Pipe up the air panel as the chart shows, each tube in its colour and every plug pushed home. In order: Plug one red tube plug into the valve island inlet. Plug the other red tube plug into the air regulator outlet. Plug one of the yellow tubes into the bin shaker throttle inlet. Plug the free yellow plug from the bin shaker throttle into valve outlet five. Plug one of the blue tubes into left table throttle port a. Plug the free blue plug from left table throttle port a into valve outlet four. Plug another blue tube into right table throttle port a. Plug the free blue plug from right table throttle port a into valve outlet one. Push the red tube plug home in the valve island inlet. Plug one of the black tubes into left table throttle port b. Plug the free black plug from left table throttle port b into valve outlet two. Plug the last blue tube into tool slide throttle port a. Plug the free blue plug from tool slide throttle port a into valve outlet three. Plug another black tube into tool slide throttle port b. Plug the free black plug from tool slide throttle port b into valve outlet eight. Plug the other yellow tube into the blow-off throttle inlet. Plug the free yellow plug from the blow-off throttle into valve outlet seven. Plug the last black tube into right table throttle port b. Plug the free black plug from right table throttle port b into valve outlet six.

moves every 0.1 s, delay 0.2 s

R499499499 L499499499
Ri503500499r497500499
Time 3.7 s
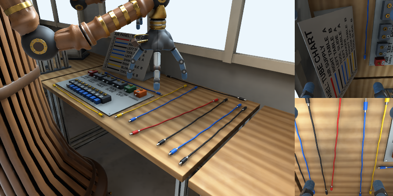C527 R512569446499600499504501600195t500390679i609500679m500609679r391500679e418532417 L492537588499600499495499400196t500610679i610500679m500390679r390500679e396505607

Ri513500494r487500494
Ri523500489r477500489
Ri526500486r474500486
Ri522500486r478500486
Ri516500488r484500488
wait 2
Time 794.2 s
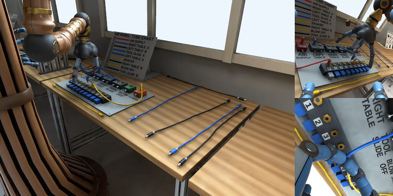C527 R420597528499600501592501462000t500491666i621500675m500509666r379500674e415536425 L337564543598498518504405468196t500610679i610500679m500391679r391500679e287495455

R501505500
R501504500
hold
hold
hold
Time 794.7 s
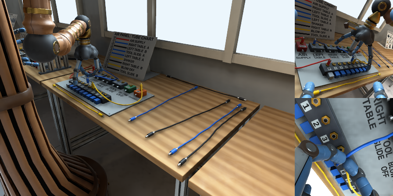C527 R420600528499600501592501462000t500491666i621500675m500509666r379500674e415536425 L337564543598498518504405468196t500610679i610500679m500391679r391500679e287495455

hold
hold
R502501500
hold
hold
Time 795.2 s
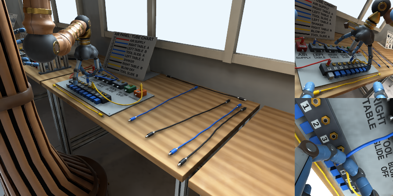C527 R420600529499600501592501462000t500491666i621500675m500509666r379500674e415536425 L337564543598498518504405468196t500610679i610500679m500391679r391500679e287495455

hold
hold
hold
hold
hold
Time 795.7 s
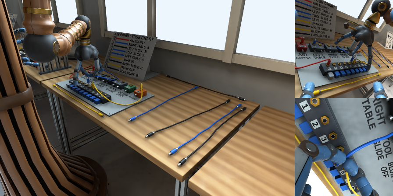C527 R420600529499600501592501462000t500491666i621500675m500509666r379500674e415536425 L337564543598498518504405468196t500610679i610500679m500391679r391500679e287495455

hold
hold
hold
hold
hold
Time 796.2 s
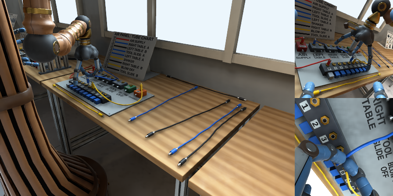C527 R420600529499600501592501462000t500491666i621500675m500509666r379500674e415536425 L337564543598498518504405468196t500610679i610500679m500391679r391500679e287495455

hold
hold
hold
hold
hold
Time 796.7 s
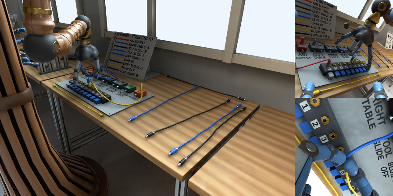C527 R420600529499600501592501462000t500491666i621500675m500509666r379500674e415536425 L337564543598498518504405468196t500610679i610500679m500391679r391500679e287495455

hold
hold
hold
hold
hold
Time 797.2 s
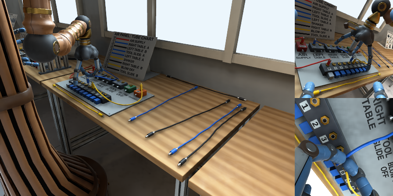C527 R420600529499600501592501462000t500491666i621500675m500509666r379500674e415536425 L337564543598498518504405468196t500610679i610500679m500391679r391500679e287495455

hold
hold
hold
hold
hold
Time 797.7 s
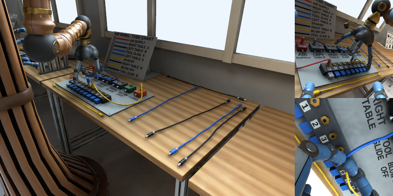C527 R420600529499600501592501462000t500491666i621500675m500509666r379500674e415536425 L337564543598498518504405468196t500610679i610500679m500391679r391500679e287495455

hold
hold
hold
hold
hold
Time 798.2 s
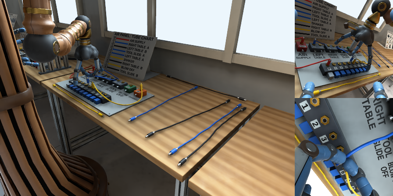C527 R420600529499600501592501462000t500491666i621500675m500509666r379500674e415536425 L337564543598498518504405468196t500610679i610500679m500391679r391500679e287495455

hold
hold
hold
hold
hold
